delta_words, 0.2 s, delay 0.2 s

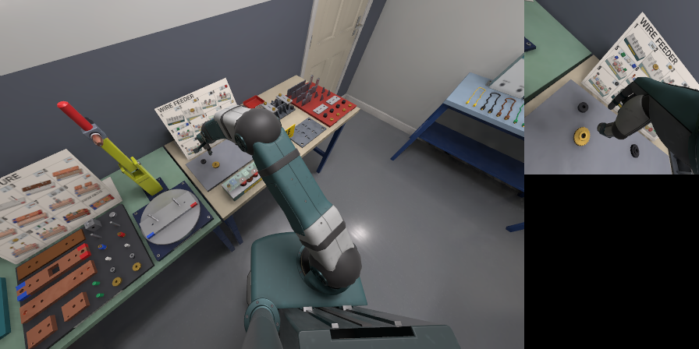R -275 674 579, 0 100 1, -63 0 77, 20, tips 15 22 124, 16 72 125, 7 43 74. Base. Head -2 57. Camera 804, 0 84 54, 100 0 0

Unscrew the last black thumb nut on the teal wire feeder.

R right 92 up 3 near 11 cw 6 open 3t500497500i500502500m499500501 B500500500
